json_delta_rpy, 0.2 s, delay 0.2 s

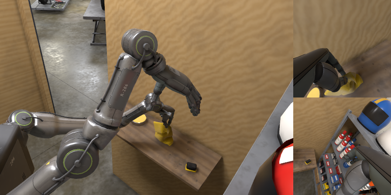R 710 14 630, 0 0 -100, 100 0 0, 114, tips 18 -13 147, 25 124 148, 5 125 149, -15 125 145, -33 123 122. L 822 429 160, 6 -6 -100, -71 -70 0, 0, tips 19 -45 147, 20 -64 148, 8 -54 74, -12 -51 66, -26 -50 60. Camera 550 -547 1081, 11 80 -59, 99 -10 6

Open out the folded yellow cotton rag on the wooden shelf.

{"left": {"position": {"x": -20.6, "y": -19.9, "z": -24.9}, "rotation": {"roll": -1.8, "pitch": -1.7, "yaw": 0.1}}}
